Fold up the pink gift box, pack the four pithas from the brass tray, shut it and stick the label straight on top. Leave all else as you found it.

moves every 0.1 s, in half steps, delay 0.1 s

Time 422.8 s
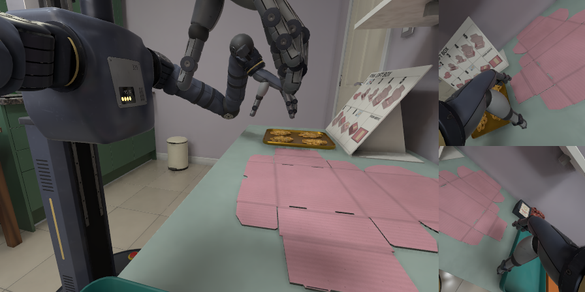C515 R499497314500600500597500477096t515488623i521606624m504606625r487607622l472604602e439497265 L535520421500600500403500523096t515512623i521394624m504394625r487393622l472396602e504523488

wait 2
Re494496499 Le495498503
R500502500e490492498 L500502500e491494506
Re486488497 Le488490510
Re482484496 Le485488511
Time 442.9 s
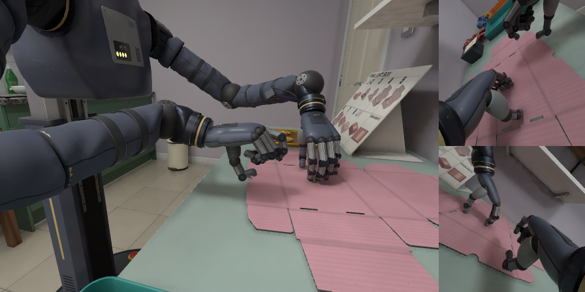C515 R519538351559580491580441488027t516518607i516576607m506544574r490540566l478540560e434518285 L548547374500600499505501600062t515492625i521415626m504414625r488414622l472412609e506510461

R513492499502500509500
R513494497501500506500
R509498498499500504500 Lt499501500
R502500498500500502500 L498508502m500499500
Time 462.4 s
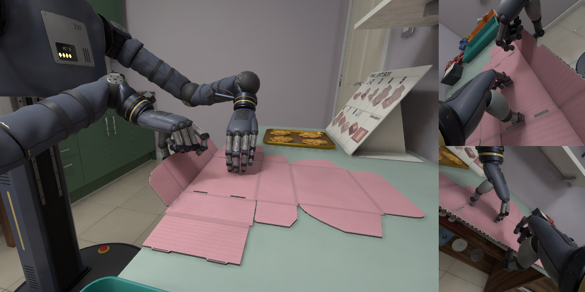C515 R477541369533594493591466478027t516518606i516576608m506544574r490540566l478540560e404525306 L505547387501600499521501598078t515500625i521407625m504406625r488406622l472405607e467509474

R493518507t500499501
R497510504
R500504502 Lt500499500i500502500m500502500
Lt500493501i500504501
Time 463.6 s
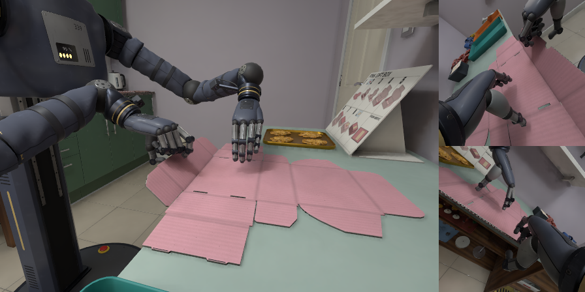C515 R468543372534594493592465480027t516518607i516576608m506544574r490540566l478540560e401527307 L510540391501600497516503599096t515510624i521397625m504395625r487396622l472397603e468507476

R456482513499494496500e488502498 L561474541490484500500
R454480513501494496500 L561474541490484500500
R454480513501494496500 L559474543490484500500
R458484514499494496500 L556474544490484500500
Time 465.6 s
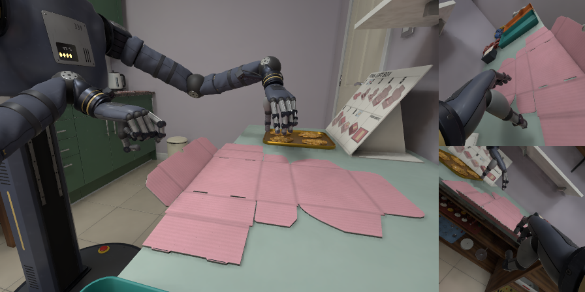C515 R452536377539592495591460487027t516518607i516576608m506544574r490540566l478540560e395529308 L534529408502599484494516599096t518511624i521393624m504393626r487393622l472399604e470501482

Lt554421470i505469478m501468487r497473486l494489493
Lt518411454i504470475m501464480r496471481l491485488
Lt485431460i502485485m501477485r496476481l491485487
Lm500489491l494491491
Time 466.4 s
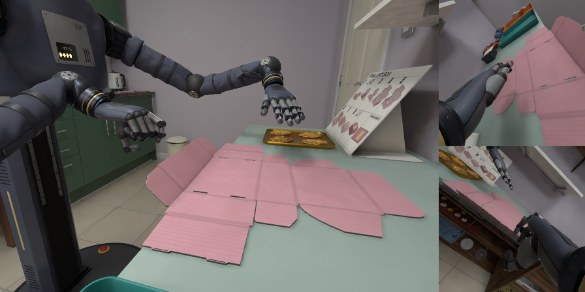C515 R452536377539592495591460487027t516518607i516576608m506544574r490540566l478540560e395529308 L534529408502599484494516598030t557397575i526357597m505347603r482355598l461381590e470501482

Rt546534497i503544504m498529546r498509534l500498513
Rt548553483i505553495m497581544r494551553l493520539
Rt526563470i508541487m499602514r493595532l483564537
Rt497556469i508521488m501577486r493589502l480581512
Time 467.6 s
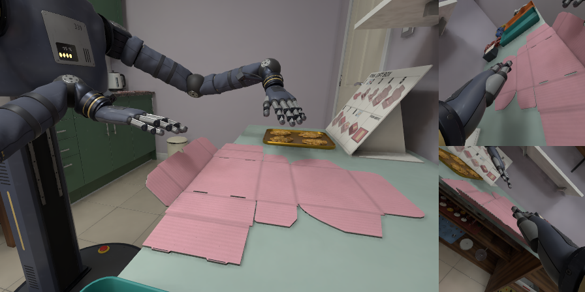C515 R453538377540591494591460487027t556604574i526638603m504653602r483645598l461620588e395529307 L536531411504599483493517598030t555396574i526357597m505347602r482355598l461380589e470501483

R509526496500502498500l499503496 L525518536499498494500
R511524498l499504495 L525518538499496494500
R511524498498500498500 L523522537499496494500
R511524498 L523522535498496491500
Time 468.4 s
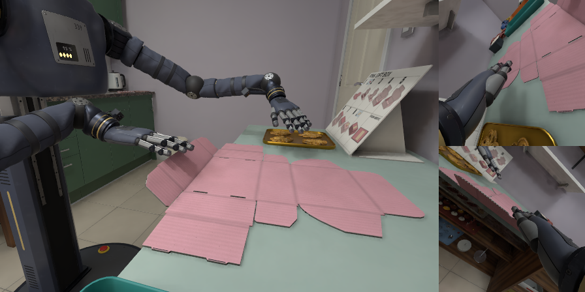C515 R457549376543590493589457486028t556604574i527641601m504653602r483645597l461621588e391528305 L547540426515597481490520597030t555396574i526357597m505347602r482355598l461380589e468502487

R502526502i500503496 L522522533497496493500
R498526502 L519526526499498494500
R495528503 L517534516
R496528501l500502496 L515540505
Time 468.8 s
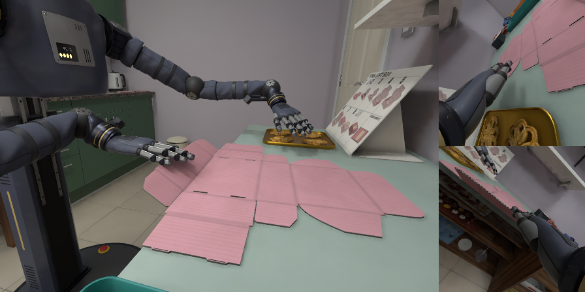C515 R457555376543590493589457486028t556604574i526640601m504653602r483645597l460621588e390529305 L552545433520596480489523597030t555396574i526357597m505347602r482355598l461380589e468503487

R496526501500500500500 L515542499
R496524499i500499500l500502496 L513540499
R498522502i500503496l499502496 L510538500
R498520500500500500500t499500501l499502495e502498500 L508532502
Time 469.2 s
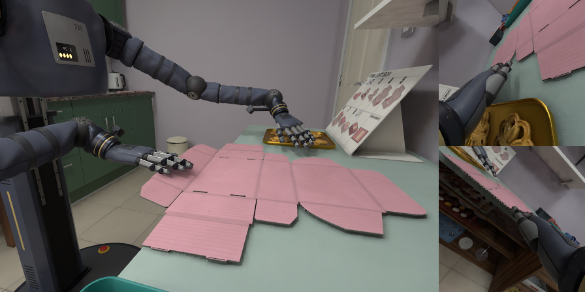C515 R457561376543590493589456486027t556604574i526639602m504653602r483645597l461621587e388530306 L555554433520596480489523597030t555396574i526357597m505347602r482355598l461380589e470503480

R500514500i501505494l500499500 L506522501
R500508500i501503495l500500499 L502514500
Ri501503495 L500506500l500498497
R500502500i500500499
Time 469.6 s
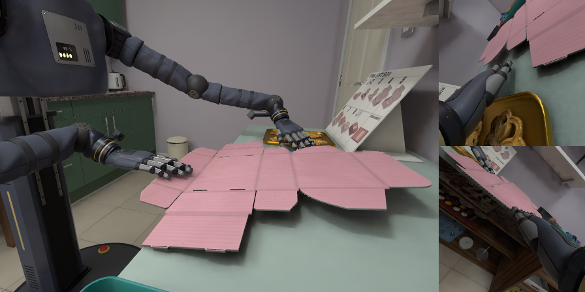C515 R456563376544590493589456486028t555604574i527642599m504653602r483645597l460622586e388529306 L556559433520596480489522597030t555396574i526357597m505347602r482355598l461380588e471502476

Ri500502498
Ri500502497
Rt501500500 L500500498
Ri500502497 L498500491
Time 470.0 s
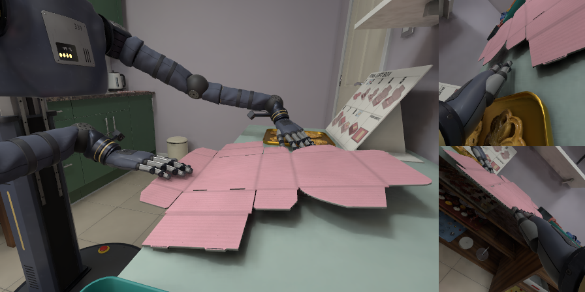C515 R456563376543590493589456486029t555604574i526643598m504653602r483645597l460622585e388529306 L556559433520596480489522597030t555396574i526357597m505347602r482355598l461380589e471502476

Ri500501498 L494500480
Rt502499500 L488502467
Ri501502497 L487502454
Rt501499500 L487502454
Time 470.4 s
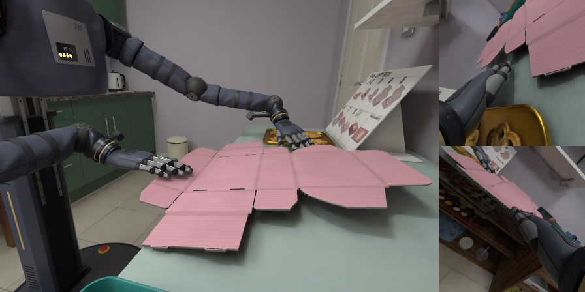C515 R456563376543590493589456486028t556604574i526642599m504653602r483645597l460622585e388529305 L554559428520596480489522597030t555396574i526357597m505347602r482355598l461380589e470504476

R500500500i501502496 L490502461
R502492500500500502500i500502496 L492502472
R502484502499500504500t500500501i500503495 L494502480
R502472502501500504500i500503495 L496500489t499499500
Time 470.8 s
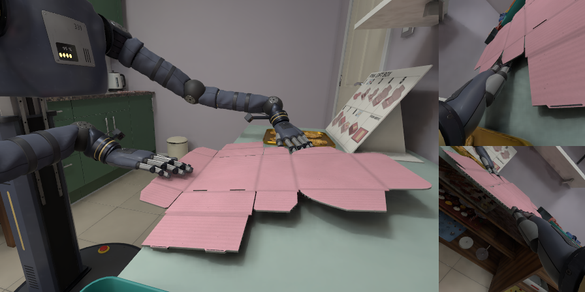C515 R457562376543590493589457486029t556603574i527642599m504653602r483645597l460622585e388529306 L552559420520596480489522597030t555396575i526357597m505347602r482355598l461380589e469506474

R504464503501500506500i500503496 Lt502500500
R510464502501500506500i500502498 Lt500499500
R520472504501502504500
R531484506501502504500i500502498 Lt501500500
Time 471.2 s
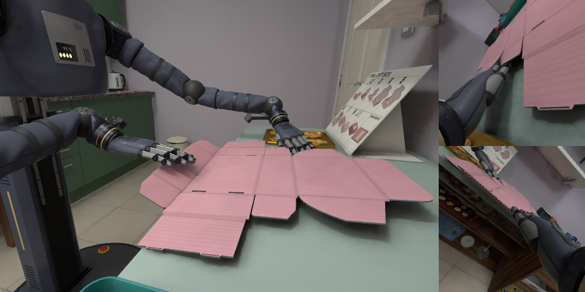C515 R458555377539592494591461485030t556603575i527643598m504653602r483645597l460622585e391529306 L552559419520596480489522597030t556396574i526357597m505347602r482355598l461380589e468507474

R539494508i500502497e534498515 Lt499500500
R543496507500502502500
R543498507500502502500 Lt497499500
R541498508502502502500i500502498 Lt498499500
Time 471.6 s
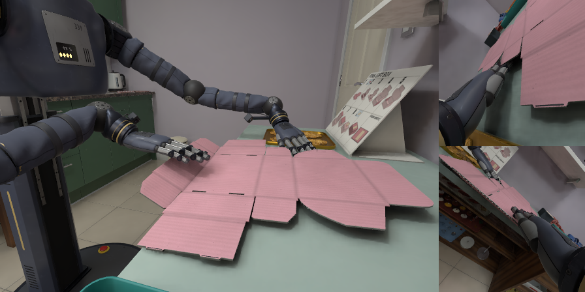C515 R467554378537593493591463484030t556604575i526643597m504653602r483645597l460622585e397529309 L552559419520596480489522597030t556397574i526357597m505347602r483355598l461380588e468507474

R541498508502502502500 Lt498499500
R541498508500502502500 Lt501500500
R541500510500502502500e533496517
R537508508
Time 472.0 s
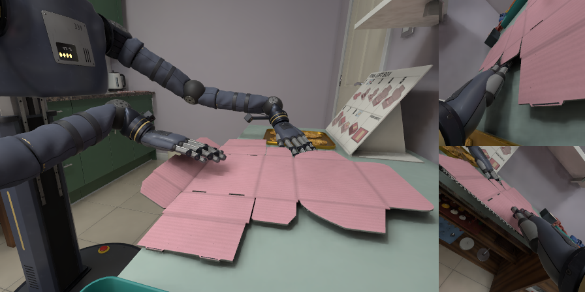C515 R476554380534594493592465482031t556604575i527645595m504653602r483645597l460622585e403530313 L552559419520596480489522597029t555396575i526357597m505347602r483355598l461379588e468507474

R531514506502500502500i500499500 Lt499500500
R522522504 Lt501500500
R512526502i500499501
R504524499 Lt501500500m499499499
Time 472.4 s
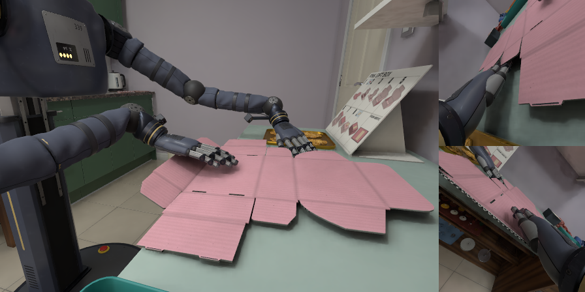C515 R482557381533594494592466482030t556604575i526644596m504653602r483645597l460622585e407529316 L552559419520596480489522597029t555396574i526357597m505347602r483355598l461379588e468507474

R502518500
R500516500t500500499
R498518500 Ll499498497
R498520498 Lt501500500m501500500
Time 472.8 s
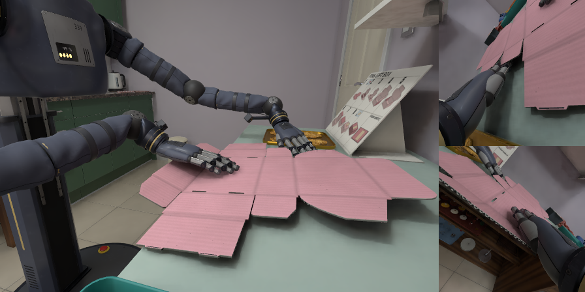C515 R482561382534594494592466482031t556604575i526644596m504655600r483645597l460622585e406530317 L552559419520596480489522597030t556396574i526357597m504346602r483355598l461379588e468507474

R500520498t499501500m500498503 Lm501500500
R500518500i500499502m500497504 Lt501501500
R498516500m500496505r500498503
R498514498t499500500i501497503m501496505 Lt499500499
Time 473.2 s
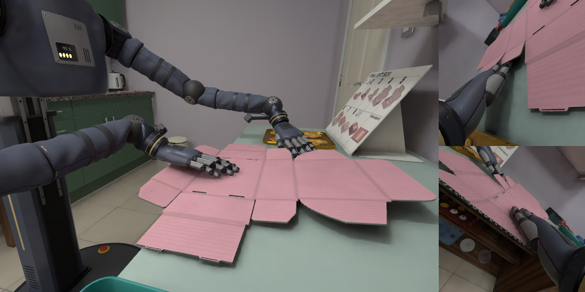C515 R482563382535593493592464482032t555604574i526646595m504656598r482647595l460622585e405531317 L552559419520596481489522597030t556397575i526357597m504347603r483355598l460379588e468507474

Rt501500500i501496504r500497504
Ri501497503m501495506r500496504 Lt500499499
Lt500499500
Ri500497503m501495506 Lt499499500m500498498
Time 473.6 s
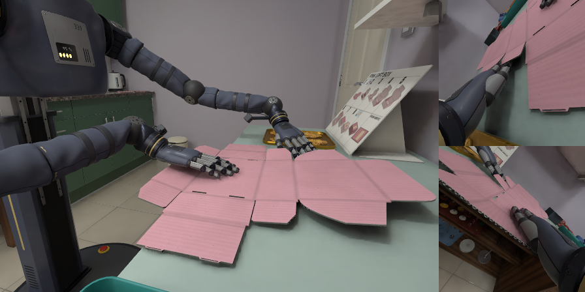C515 R483563381536593493591464482031t556604574i527645595m504656599r483646596l460622585e405531317 L552560419520596481489522597029t556396574i526357597m505348603r483355598l460379588e468507474

Ri500496504m501494507r499496504 Lt499499500
Lm500498497
R498512500500502508500t499500501m501494507r499496505 Lm499498497
R500512500502502511500i500496504m501494507
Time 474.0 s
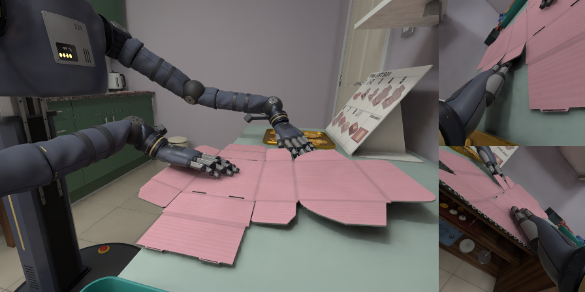C515 R483563381536593493591464482030t556604574i527644596m504655600r482646596l460622585e405531317 L552560419520596481489522597029t556396574i526357597m505347603r483355598l460379588e468507474

R502512498501502513500i500497504m501493507 Lt500500499
R503510496501504515500t501499500r500496505 Lt499500499
R505512497503504515500m501493507e515494505
R507514497503504515500t500500499i500497504m500493508 L501500496t499499500
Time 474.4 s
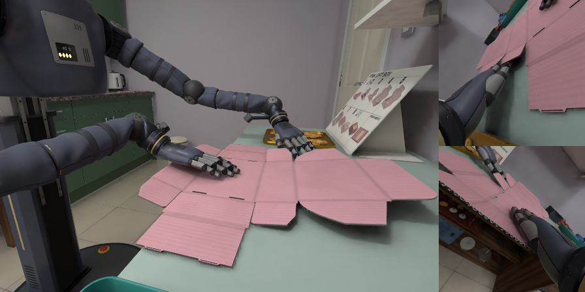C515 R483562382532594493592467480030t556604575i527644597m505654601r483645597l460622585e406531318 L552559419520596481489522597029t554396574i526357597m504347602r483355598l460379588e468507474

R505516497503502515500r499497503 L500500490t504501500
R501516496503502515500t502500500m500492508 L499500484t502500500m501498498
Rm501492509r500497503 L501498478500502500500
Rt501500500i500496504m501491509r500496504 L500498471
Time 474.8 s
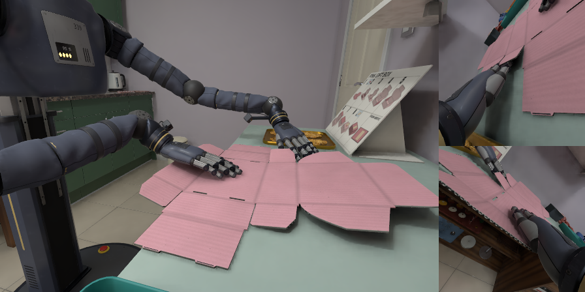C515 R484562381530595493592469477031t557603574i527644596m504655600r482646597l460622585e408530319 L551559417520596481488522597030t556396574i526357597m504347602r483355598l460379588e468507473

R498518498t498501500m501491510r500495505 L496498469500504500500i502499500e504496491
Rt497501500r501495505 L495500466t501500499
Rm502491510 L495500464i504500500m501497496
Ri502496504m503490510 L495500464t500500499i504501501
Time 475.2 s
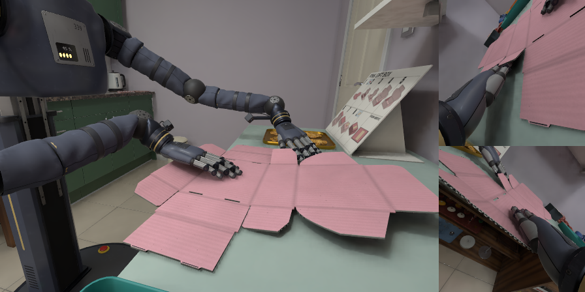C515 R484562381530595493592469476030t556604574i525644597m502654601r480645597l460622585e408530319 L551559412519596480489522597030t556396574i525356596m504348603r483355598l460379588e470506471

Rm504490510r503495505 L499500467t499500500i503501501
Rr503495506 L499498467500504500500i502499498m502496495
Ri502496504m505489511r503496505 L501498467
Ri502496505m506489511r504496505 L501496467500502500500i500499498m502495494
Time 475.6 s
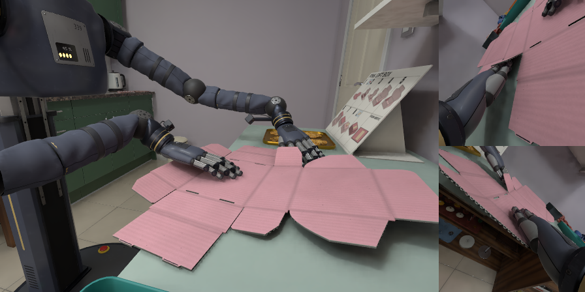C515 R484562380530595493592469475030t555604574i526643596m501654600r481645597l460622585e408530319 L551559406518596480490522597029t556396574i528357598m503348604r483355598l460379588e470506467

Rm507489511 L498494469500502500500i500499499
L497490477500504502500m503495494
Rm508489512 L493482486499504504500t499500501i500499500
Rr503495505 L487476491499506504500i499500500m503496494
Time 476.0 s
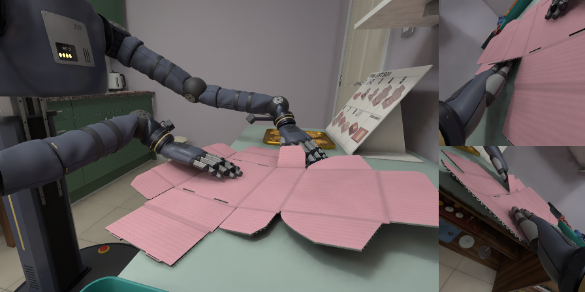C515 R484562380530595493592469475030t555604574i527644597m501654601r482645597l460622585e408530319 L550558401516597480490522597030t555397575i528356596m503347603r483355598l460379588e471504463

Ri501496504m509488512r504495505 L484474497497512505500t500499499
Rm509489511 L484474497496516507500i500499498
Rm510488512r504495506 L483478494498518510500t502499498i501499499m503494493
Rm510488512 L479480494498520510500t502500498l500498497
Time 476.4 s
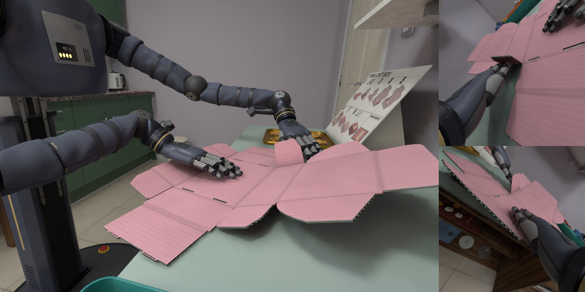C515 R484562380530595493592469475029t555604574i527643597m502654601r482644598l460622585e408530319 L547554401510597479495522598028t554396575i524358598m504348603r483355598l460379588e472503464

L475482493498520510500t502500499i504498498
Rm508488511r503496505 L475484495498520508500t499499500i505498497m503496495
L471488494499524506500t496499500i507497497
Rr502496504 L470492496499524504500t499500500i509496496
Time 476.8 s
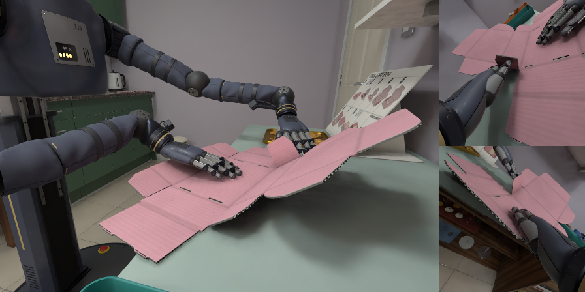C515 R484562380531595493591469475029t555604574i526643598m505654602r483645598l460622585e408530319 L543550401501598478504522598028t555395574i518360600m503345600r483355598l461379588e474499461

Rm507488511r502497504 L470498496500522502500t502501501i511495494
Rt501500501r501497504 L472502496500520500500i512495494m507498498
Ri502498502m506489511r501497503 L476504495500518500500i510495494m509498499
L480504496500516498500i508497496m513500501
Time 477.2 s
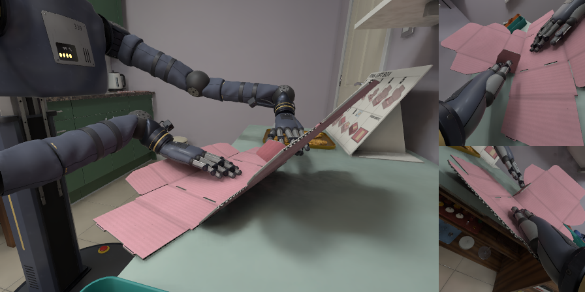C515 R484562381531595493592468475029t556604575i527642598m506653602r484644599l460622585e408530319 L538549402496597477512523596032t556396574i528356595m493343596r482355598l461379588e474499462

Rt501499500m505489511r500497503 Lm515501502
Rt501500500i501499502 Li503500499m518500501
Rm504489510r500498502 Lm519500502
Rt500501500i501499501r500498501 Li499499500m520501502
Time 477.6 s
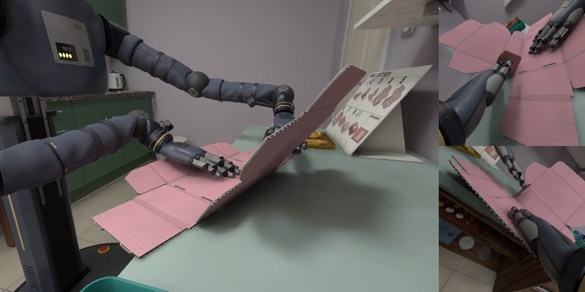C515 R484562381531595493592468476029t557603575i527643598m506653603r484644599l460622585e408530319 L537548402496597476514525596032t556396575i533354593m492344598r481356598l461379588e474499462

Rm504490509r500498501 Li498499499m522501502
Ri500497503m504490509r500498500 Li497500501m523502502
Ri500499500r500499500 L489510496503512495500i496502502m524503503
Rm503490510r500499499 L487510495500512490500i498502503m525504503
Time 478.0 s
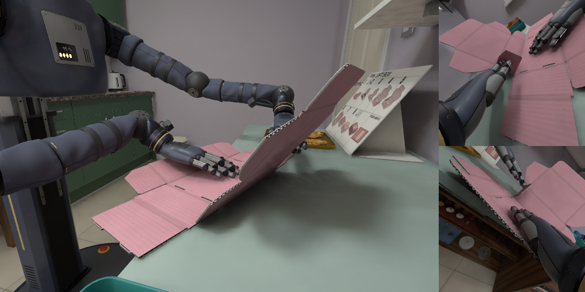C515 R484562381531595493592468476030t557603574i527643598m505653602r483644598l460622585e408530319 L538548402496597475513525596033t556396575i532354593m494343597r482355598l461379588e474499462

Rt497501500i500499500m503489511 L484512499497512485500i497503503m525505504
Rt498501500i500498502r500499499 L482512500495510483500i497501502m525506505
Rt501500500m504489511r500499501 L479514502494510480500i496501502m525507507e478532538
Rt501500499i501498502m504489512r500502498 L479518502493512476500m525507507
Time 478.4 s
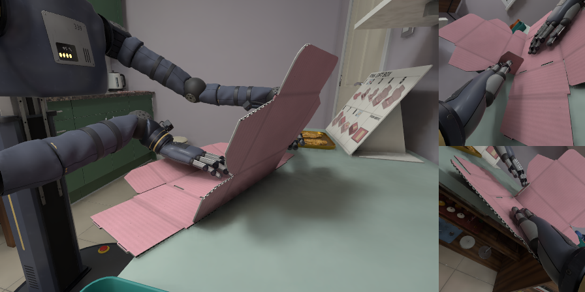C515 R484562381530595493592469476029t554604574i526643596m505654601r482644596l460622585e408530319 L537548402504595468515531594031t556396575i528357597m499344597r482355598l461379587e471505468

Ri501498503r500503497 L480520500493512476500i498500500m525508507
Rm504488512r500501499 L480522498495510476500m526509507
Rr500498503 L482522498496510479500m526508506
Rt499500500i501498502 L484524497500510482500m524508506
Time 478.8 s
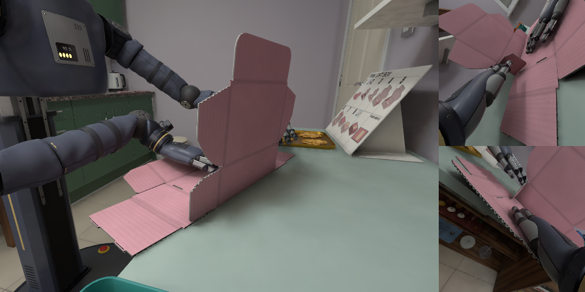C515 R484562381530595493592469476030t555604574i526644596m505655601r482647594l460622585e408530319 L535549404518589458520538590030t556396575i526358599m505344599r482355598l461379587e465512476

Rt499500501r500498503 L489518496503510486500m520507503
Rm503487513 Li501499499m519506502
Ri501498503 Lm519506502
Ri501499502 Li502499498m518503500
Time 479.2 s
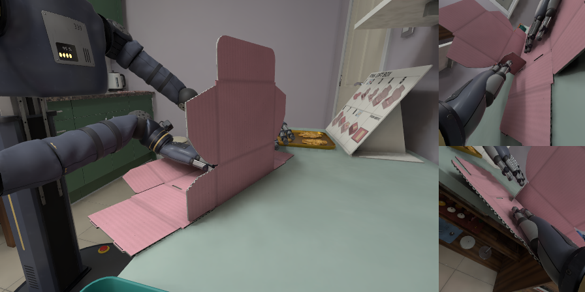C515 R484562381531595493592469476029t554604574i527643596m505654601r482645596l460622585e408530319 L535550403522587456522540589028t556396575i525357598m508350606r482355598l461379587e462515477

Ri501498503r501499502 Li503499498m517502499
Rt501500500 L491514494507508495500
Ri501498502m504486513 L494514491509506496500i503499499m516501498
Rt501500500i501499501 L497514487511504498500i503500500m516501498l499497497
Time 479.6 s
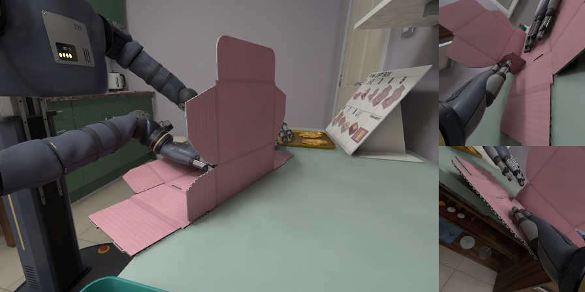C515 R484562381531595493592469476030t555604575i527644597m504654601r482645597l460622585e408530319 L535550404522587456521540589029t556396575i526357596m509349605r482355598l461378587e462515477

Rt501500500 L499514484512500502500m515501498
Rt502499500i501498502 L502514482512498502500i501500501m512499497
Rt502499500i501498502 L501514484514496503500m510498496
Rt501500500m503486513 L501516486513494505500i500501501m509498496l500501501
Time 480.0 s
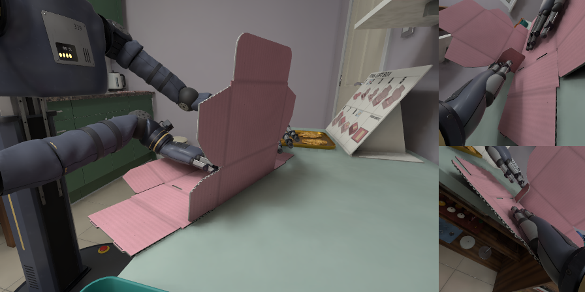C515 R484562381531595493592469476030t557604574i527643597m504654601r483645597l460622585e408530319 L536551402521589460516537592029t556396575i528355595m512349604r482355598l460376584e463514476

Rt499501500 L502516488513492507500i501500500m507498497
L503516495513492507500i501501501m506499498
Rt498501500m503486514r500498502 L505514503513492507500i500502502m505499498
L509510514511490506500m504499498
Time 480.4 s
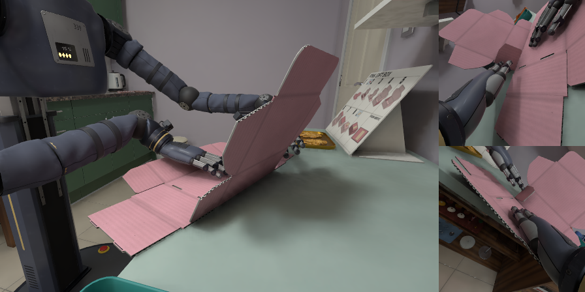C515 R484562381530595493592469477029t556604574i527643597m505654601r483645597l460622585e408530319 L537553401518593468505532595031t556396575i528353593m513347602r482355598l460377585e464513475

L513508525511488508500i499503503m501498498
Rt501500500 L517502528509490508500i499503503m498499499
L518500530507490507500i499501502m492500501
Rt501499500i500499502 L517496528507490506500i499500500m491501502
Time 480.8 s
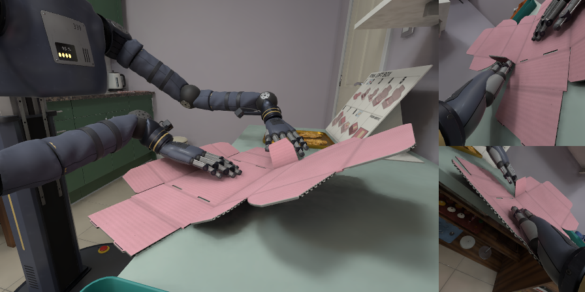C515 R484562381530595493592469477030t557604574i527643597m505654602r483645597l460622585e408530319 L539553406514596475496526597030t556396575i527358597m514346601r482355598l460377585e465511476

Rt499500500 L514496523505492505500m492500501
Rt498501500 L510498512
Ri499496504r499498502
Ri499495505m503485514
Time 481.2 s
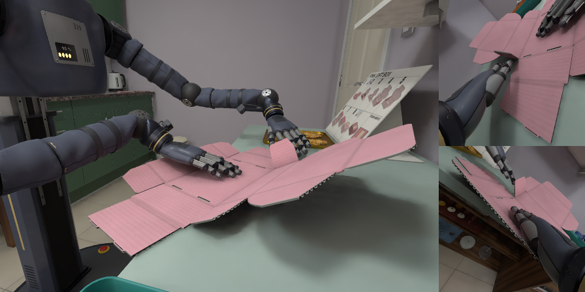C515 R484562381530595493592469477030t556604574i527644597m505654602r483645597l460622585e408530319 L541552410513597478491523597030t556396575i526357597m504346602r482355598l460377585e466510478

Rt498501500i499496504
Ri500499500
Rt501499500r500499502
Rt499500500m503486513 L504504501
